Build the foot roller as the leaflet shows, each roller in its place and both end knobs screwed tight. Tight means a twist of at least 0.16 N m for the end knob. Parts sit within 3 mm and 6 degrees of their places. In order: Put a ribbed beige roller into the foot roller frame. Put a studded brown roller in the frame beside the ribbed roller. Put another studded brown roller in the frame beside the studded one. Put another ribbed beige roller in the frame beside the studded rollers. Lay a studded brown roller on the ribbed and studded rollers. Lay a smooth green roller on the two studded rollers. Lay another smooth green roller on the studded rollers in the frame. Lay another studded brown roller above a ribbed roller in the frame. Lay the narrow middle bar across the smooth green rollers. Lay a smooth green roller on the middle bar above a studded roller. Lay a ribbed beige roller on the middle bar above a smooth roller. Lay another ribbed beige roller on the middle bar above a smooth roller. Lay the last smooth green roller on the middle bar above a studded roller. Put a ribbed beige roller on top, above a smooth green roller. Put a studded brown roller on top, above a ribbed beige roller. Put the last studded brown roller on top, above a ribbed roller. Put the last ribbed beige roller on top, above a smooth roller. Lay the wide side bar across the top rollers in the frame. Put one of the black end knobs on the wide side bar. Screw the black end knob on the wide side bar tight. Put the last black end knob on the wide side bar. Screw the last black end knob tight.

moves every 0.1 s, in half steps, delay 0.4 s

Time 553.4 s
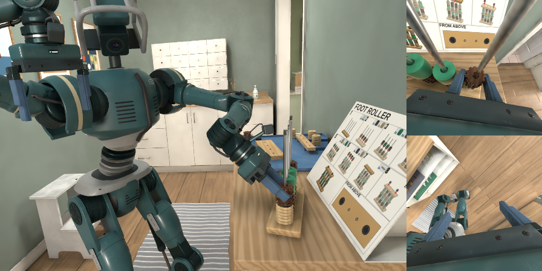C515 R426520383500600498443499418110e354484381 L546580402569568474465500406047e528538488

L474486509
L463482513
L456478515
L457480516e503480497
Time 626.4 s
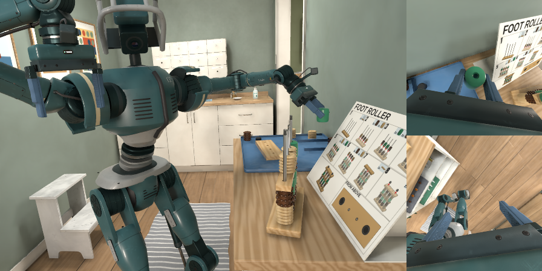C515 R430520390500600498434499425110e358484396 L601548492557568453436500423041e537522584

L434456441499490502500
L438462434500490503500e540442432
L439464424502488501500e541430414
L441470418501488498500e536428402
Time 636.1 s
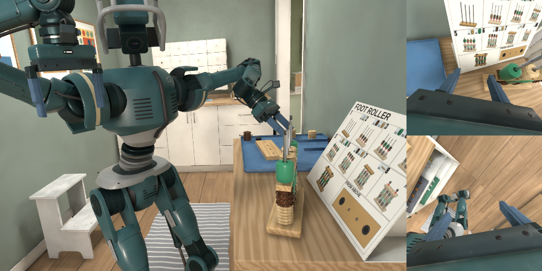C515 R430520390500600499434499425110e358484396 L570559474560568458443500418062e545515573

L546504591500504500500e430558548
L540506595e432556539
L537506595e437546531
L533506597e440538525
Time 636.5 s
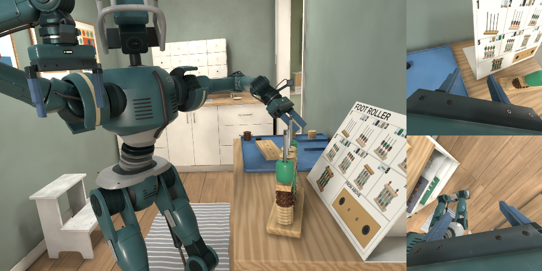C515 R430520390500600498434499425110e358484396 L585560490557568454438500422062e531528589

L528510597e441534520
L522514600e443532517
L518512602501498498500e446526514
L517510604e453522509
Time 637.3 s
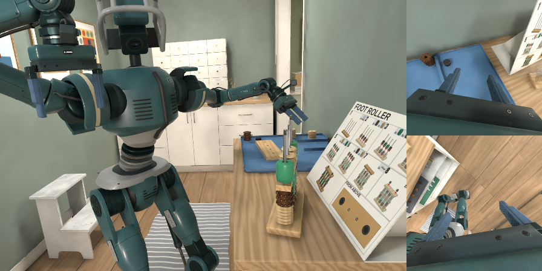C515 R430520390500600498434499425110e358484396 L598564531557568454437500422062e505544599

L514512604500496500500e484510500
L514508604e490508499
L512510603500496500500e497506500
L512512603501496498500e503502500
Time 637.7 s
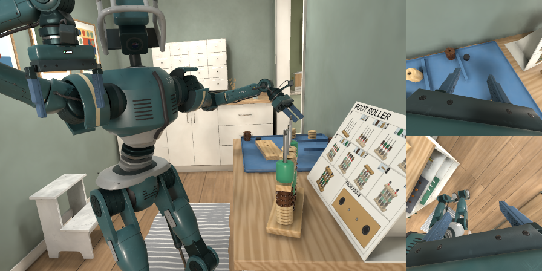C515 R430520390500600498434499425110e358484396 L601566551558568455439500421062e500547600

L511520601503496500500e507502498
L512524600502496501500e514498496
L514532598500496500500e522498495
L512536591500496500500e524498494
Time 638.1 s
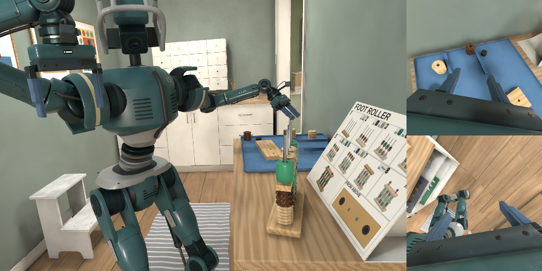C515 R430520390500600498434499425110e358484397 L604569575559568456441499419062e498549600

L509540573e525500492
L506540552
L502536528
L500526513
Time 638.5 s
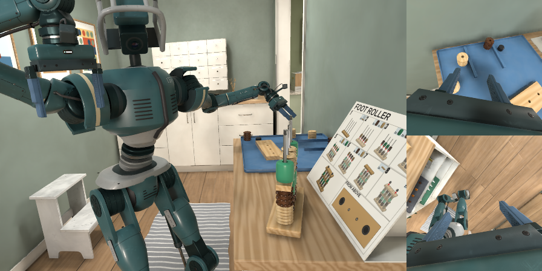C515 R430520390500600498434499425110e358484396 L607573593560568457442500418062e501549599

hold
L500504500500498500500
hold
L500500500
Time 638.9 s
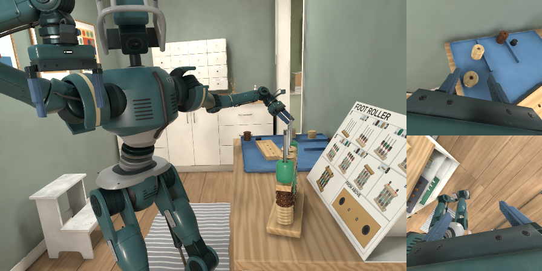C515 R430520390500600498434499425110e358484396 L608582605560568458443500418062e506549598

L503504500500500500503
L504514498
L508524497500500500495
L510532495
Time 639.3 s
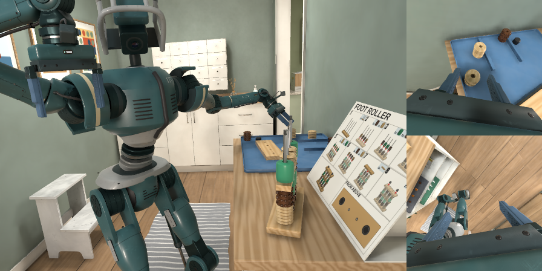C515 R430520390500600498434499425110e358484396 L608583605561568459444500417062e506550598

L511534493
L508536497
L507532498
L505528497
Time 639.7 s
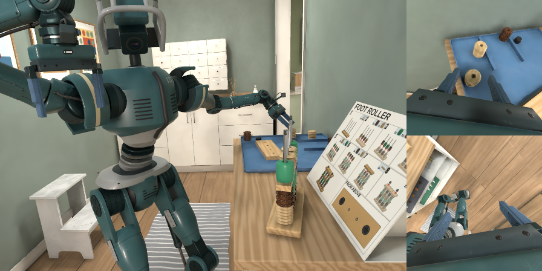C515 R430520390500600498434499425110e358484396 L609586605561568459444500417060e507551597

L504520495
L501512498
L500506500
hold
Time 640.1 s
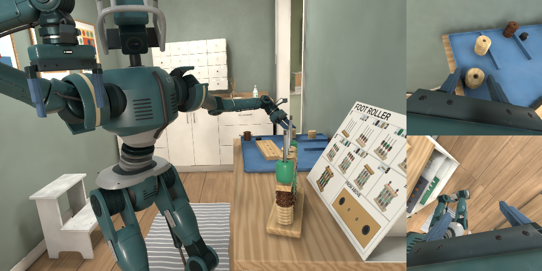C515 R430520390500600498434499425110e358484396 L611594604561568459444500417060e509553595

hold
L500500500500500500460
L500500500500500500460
L500500500500500500460
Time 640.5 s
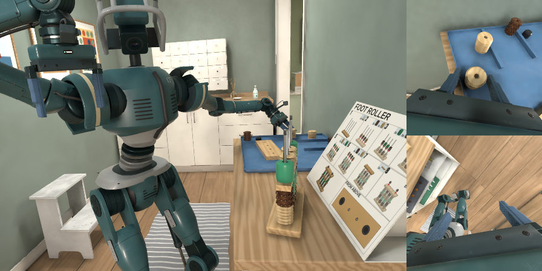C515 R430520390500600498434499425110e358484396 L611596604561568459444500417060e509553595

L500500500500500500460
L500500500500500500490
L500500500500500500490
L500500500500500500490
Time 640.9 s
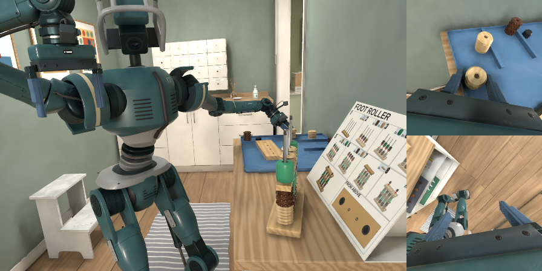C515 R430520390500600498434499425110e358484396 L611596604561568459444500417043e509553595

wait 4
L498484499e496502502
L497466495
L495448488
L492438475
L494428455500502500500
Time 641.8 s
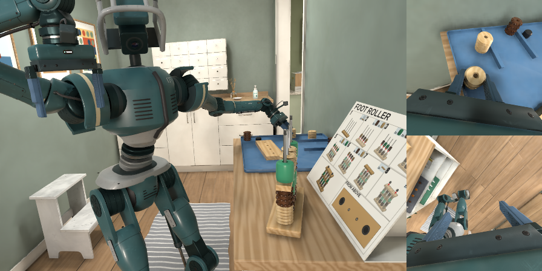C515 R430520390500600498434499425110e358484396 L611596604561568459444500417041e509553595

L497426439e481488510
L496430428500504500500e486492507
L493436425e486490507
L491442421e489488507
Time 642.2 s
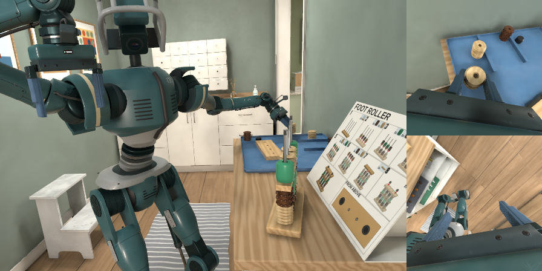C515 R430520390500600498434499425110e358484397 L610584600561568459444500417041e505550598

L490444416498502499500e496488505
L490448410498504499500e502488504
L488452406500504500500e506488502
L488454403e513486500
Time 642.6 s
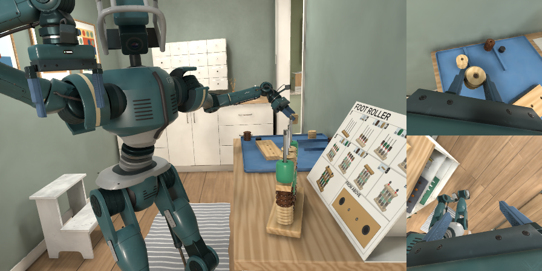C515 R430520390500600498434499425110e358484396 L608570585560568458443500418041e502548599

L488456403500502500500e518484500
L487460405500504500500e523484498
L485460406e527482496
L483456406e531480495
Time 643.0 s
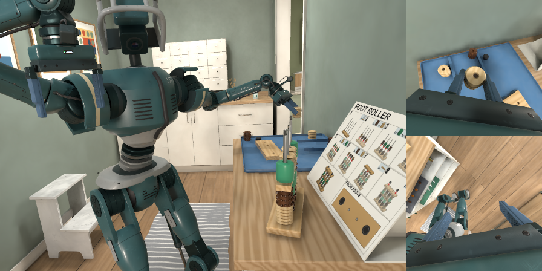C515 R430520390500600498434499425110e358484396 L606559566560568457441501419041e503545600

L480456407499502502500e535478493
L480458404e542474491
L481460402498502499500e550470485
L483466406e550472482
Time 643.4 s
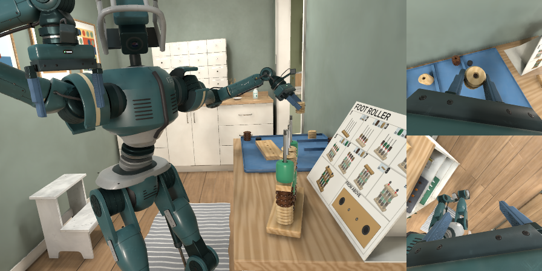C515 R430520390500600498434499425110e358484396 L603551546559568456440501420041e508541599

L483468406500502500500
L477468407
L473466406500500500500
L467466403
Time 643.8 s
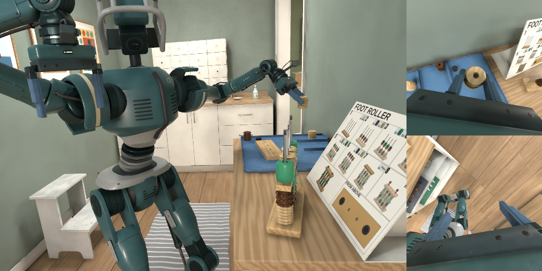C515 R430520390500600498434499425110e358484397 L599543529558568456439500421041e515537597

L464472406500498500500
L461476407500496500500
L459476410499494502500
L453478413499492502500e553446438
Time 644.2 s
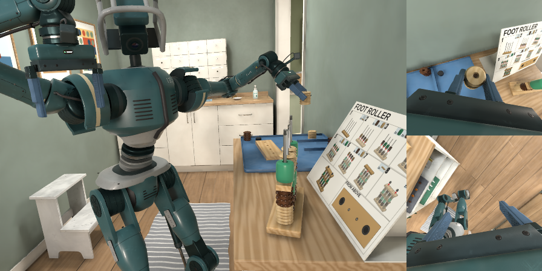C515 R430520390500600498434499425110e358484397 L594536509558568455439500421041e527529592

L449480415498490499500
L444482421500490497500
L440488420500488500500
L441492415499486502500
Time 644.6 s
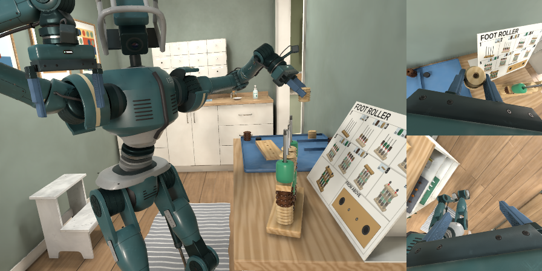C515 R430520390500600498434499425110e358484397 L585530487559568457442500419041e542517578

L447494411500484500500
L454502406500484500500e525442372
L458512407500484500500e514450370
L468516423500486500500
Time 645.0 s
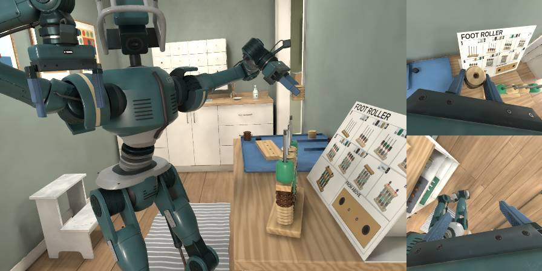C515 R430520390500600498434499425110e358484397 L573527470563568462449500414041e551505559

L478516439500488500500
L488512458499492502500
L494512474
L498508487
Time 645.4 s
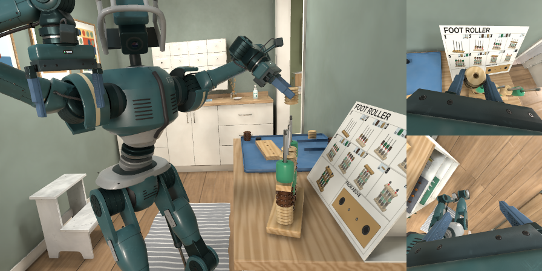C515 R430520390500600498434499425110e358484396 L563528451567568470459501409041e555495534

L498506493498500499500
L500504497
hold
hold
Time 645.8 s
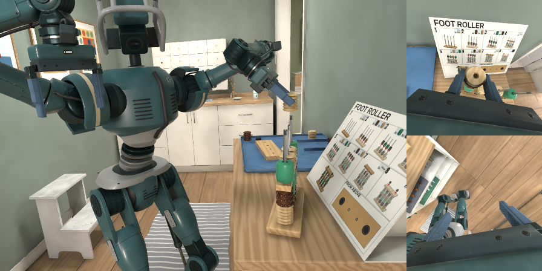C515 R430520390500600498434499425110e358484396 L561531443568568474464500407041e554494525

hold
L502500501502498501500
L502504501
L502506501500500500500
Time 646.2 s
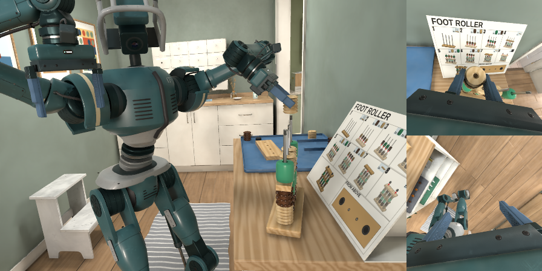C515 R430520390500600498434499425110e358484396 L561532442569567473464500407041e554494525

L499508502
L500508500
L500508500
L500508500
L499510502
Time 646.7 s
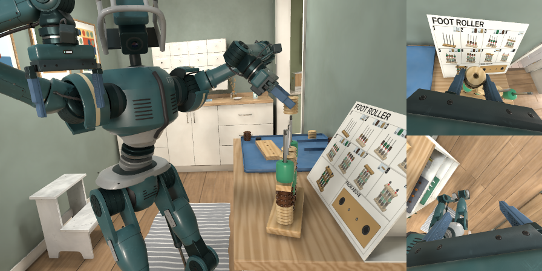C515 R430520390500600498434499425110e358484396 L561532443569568474465500406041e555495525

L500510500
L500512500
L500510500
L500512503
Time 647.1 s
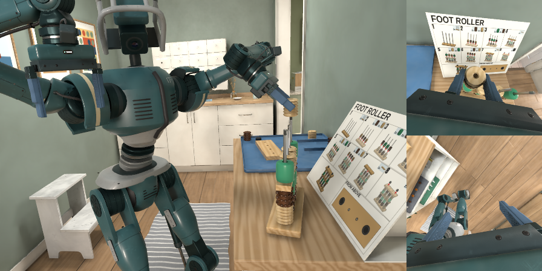C515 R430520390500600498434499425110e358484396 L561534443569568474465500406041e555496524

L500512503
L502512501
L502510501
hold
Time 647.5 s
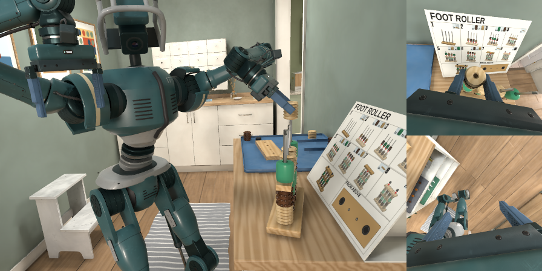C515 R430520390500600498434499425110e358484396 L561536443569568474465500406041e555497524

hold
L499508502
L499516502
L498528499e501504493
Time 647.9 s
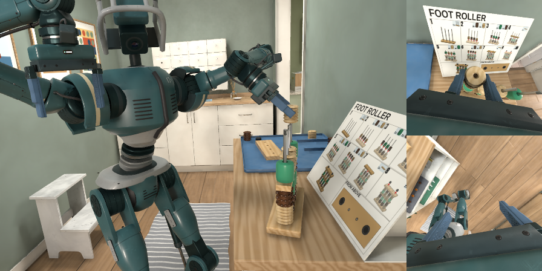C515 R430520390500600498434499425110e358484396 L561539443569568474464500407041e556498525

L498536499
L497540500
L499542502
L499536502
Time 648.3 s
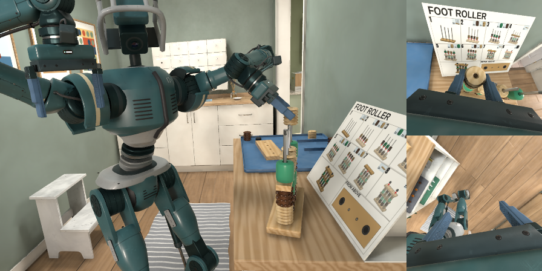C515 R430520390500600498434499425110e358484396 L561541443569568474465500406041e556498524

L499526502
L500518503
L500512503
L500506503
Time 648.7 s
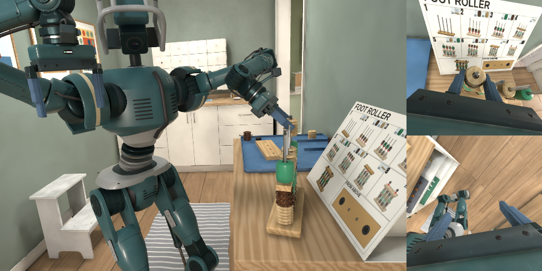C515 R430520390500600498434499425110e358484396 L561550443569568474465500407041e557502523

hold
hold
L500500503500500500514
L500500503500500500509
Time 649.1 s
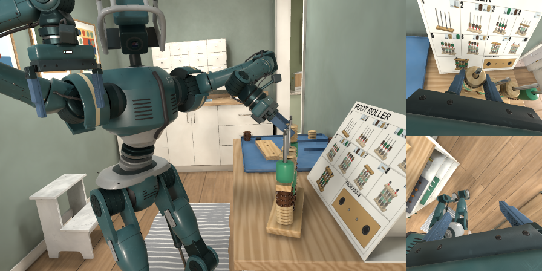C515 R430520390500600498434499425110e358484396 L561553443569568474464500407041e557503523

hold
hold
hold
L494496500
L486492504
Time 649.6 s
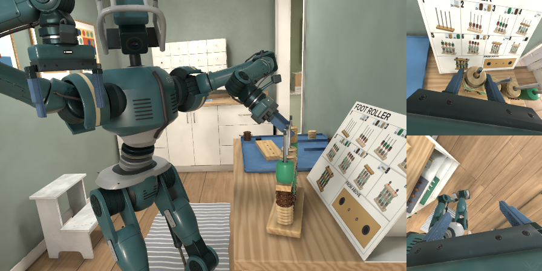C515 R430520390500600498434499425110e358484396 L561553443569568473464500407050e557504523

L472488508
L461484514
L456480518
L459478515e491476489
L474486509e492480491
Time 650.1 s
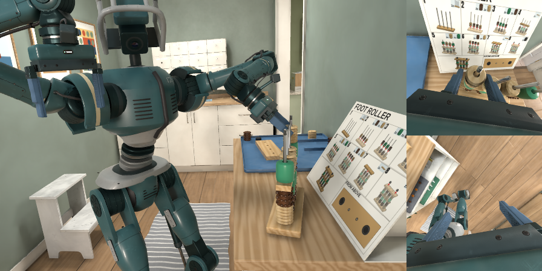C515 R430520390500600498434499425110e358484396 L560552444569568474464500407050e557503523

L489494504e497492495
hold
hold
L506500518500504500513
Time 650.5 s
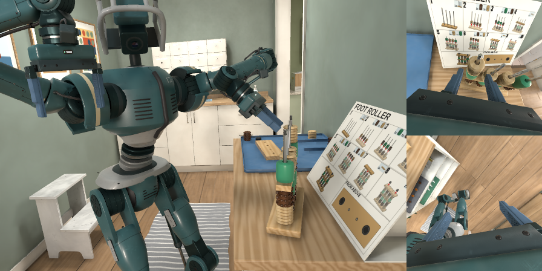C515 R430520390500600498434499425110e358484396 L551548447569567473464500407050e556500521

L513502540500510500500
L526506565500516500500
L539510578502518501500
L549514581500518500500
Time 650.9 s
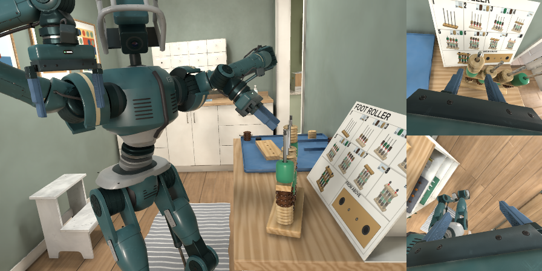C515 R430520390500600498434499425110e358484396 L550547447569568473464500407050e556499523

L557516578500516500500
L564518573500512500500
L571520571500510500500
L571522571500508500500
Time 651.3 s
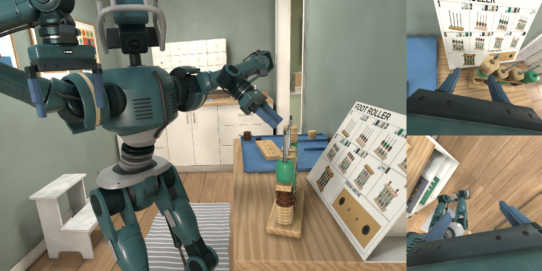C515 R430520390500600499434499425110e358484396 L555549459566568467455500411063e557504541

L572520569
L571520568501502498500
L572522567
L570522565e455530543
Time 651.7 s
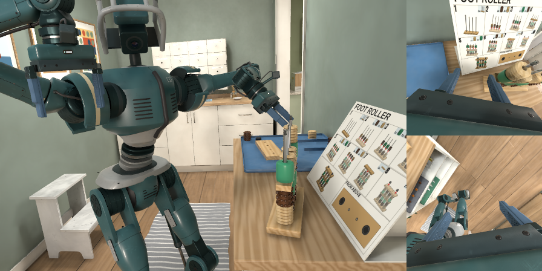C515 R430520390500600499434499425110e358484396 L568552474562568461447500415063e548515569

L568520566500498500500e461526533
L569518570500496500500e464522527
L570516575500494500500
L567518578500494500500
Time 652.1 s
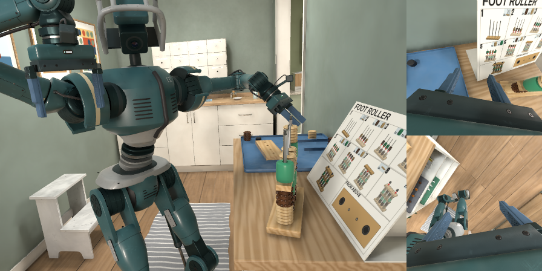C515 R430520390500600498434499425110e358484396 L585557490561568459445500417063e534524586

L566522580500494500500
L569520580500492500500
L569518577500490500500
L564520576500490500500e496508502
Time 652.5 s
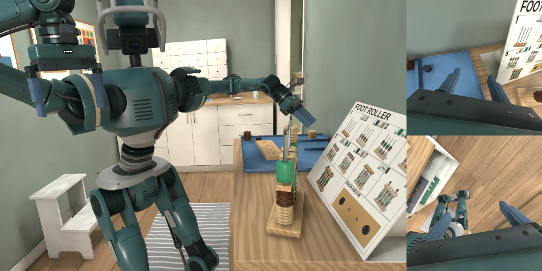C515 R430520390500600498434499425110e358484397 L600561505562568461447500415063e528528591

L563524577501490498500
L561524576501490498500
L561526573500490500500
L560530575500490500500
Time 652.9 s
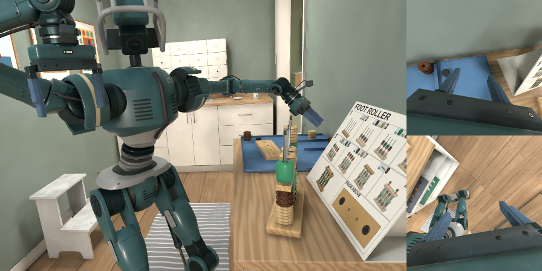C515 R430520390500600498434499425110e358484397 L614565521564568465452500412063e525529593

L554534575500490500500
L546538566501490498500
L538540551501492498500
L525538532
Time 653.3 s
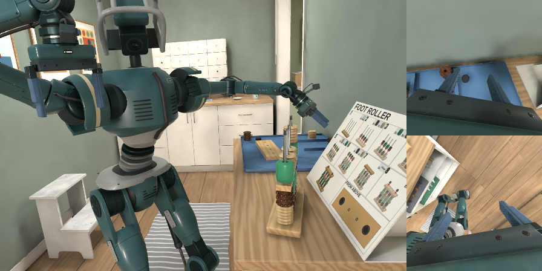C515 R430520390500600498434499425110e358484397 L626570535566568469457500410063e526529592

L511532518500498500500
L503518508
hold
hold
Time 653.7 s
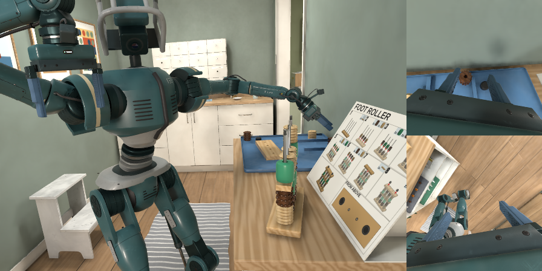C515 R430520390500600498434499425110e358484397 L637579550568568473463500407063e531527589

hold
L501510498500500500496
L506520500
L508530499
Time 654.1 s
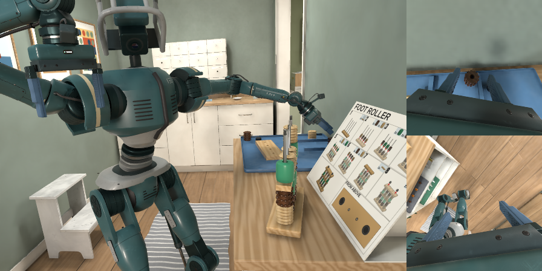C515 R430520390500600498434499425110e358484397 L638582551568568474464500407063e531527589

L510536501
L508540499
L506536500
L506530500
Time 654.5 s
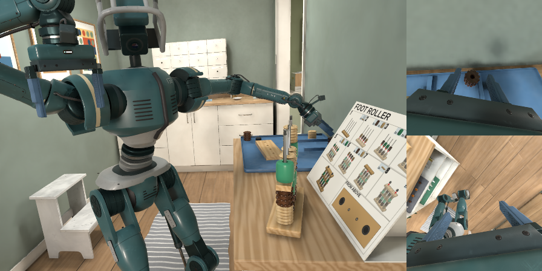C515 R430520390500600498434499425110e358484397 L639586551568568474464500407059e533526587

L504522498
L504514498
L503510497
hold
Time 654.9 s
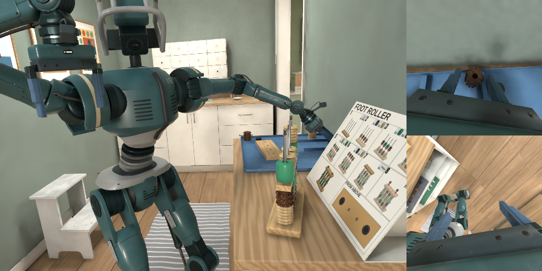C515 R430520390500600498434499425110e358484397 L640593551568568473464500407059e536526585

L500502500
hold
L500500500500500500460
L500500500500500500460
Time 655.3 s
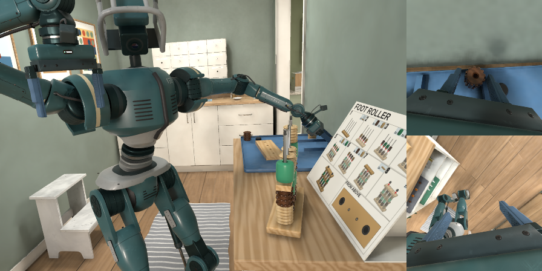C515 R430520390500600498434499425110e358484397 L641596550568568474464500407059e538526582

L500500500500500500460
L500500500500500500460
L500500500500500500490
L500500500500500500490
L500500500500500500490
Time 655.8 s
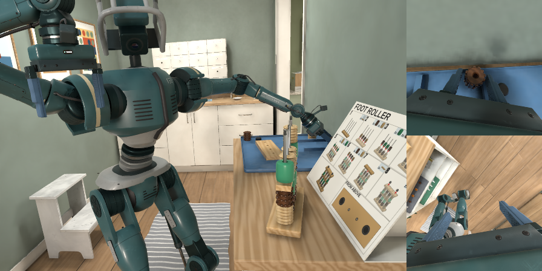C515 R430520390500600498434499425110e358484397 L641596550568568474464500407048e538526583

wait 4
L501486498
L500468494
L493448489
L484436481498502499500
L476424472500504500500
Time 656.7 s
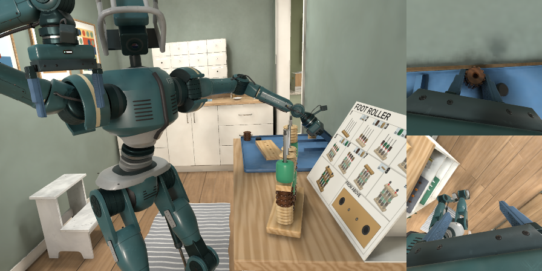C515 R430520390500600498434499425110e358484397 L641596550568568474464500407041e538526583

L469418463500506500500
L462418452500506500500
L457424445499506502500
L453432441499506502500
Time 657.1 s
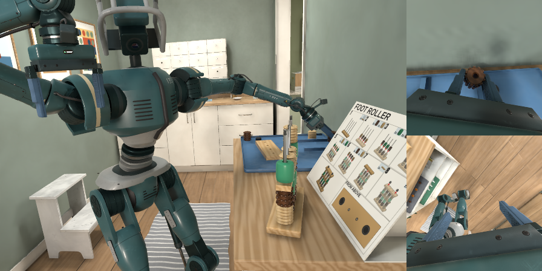C515 R430520390500600498434499425110e358484397 L639584548569568473463500407041e533526587

L453436439500508500500
L451442437500508500500
L448446435500506500500
L446450431500506500500
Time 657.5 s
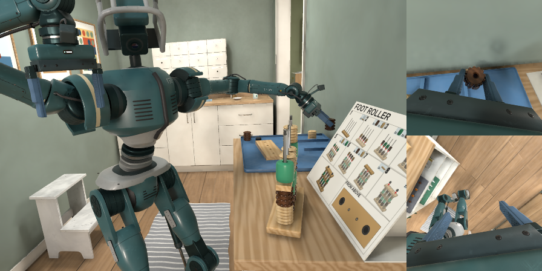C515 R430520390500600498434499425110e358484397 L630568538567568470459500409041e528527591

L446454431500506500500
L443454431499506502500
L441454431499506502500
L441454431
